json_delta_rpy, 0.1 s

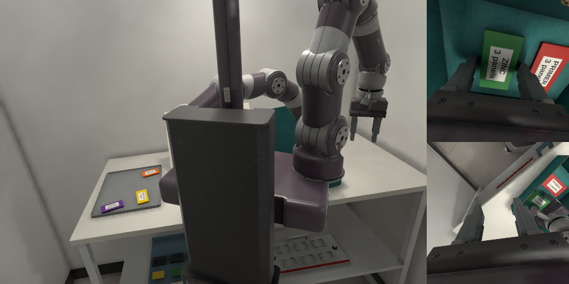R 284 -308 279, -1 1 -100, -1 100 1, 50. L 423 -141 27, -1 0 -100, -69 72 1, 69. Base. Camera -624 -211 659, 83 39 -41, 39 -92 -9

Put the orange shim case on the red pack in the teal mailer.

{"left": {"position": {"x": -1.0, "y": 0.5, "z": 14.0}}}
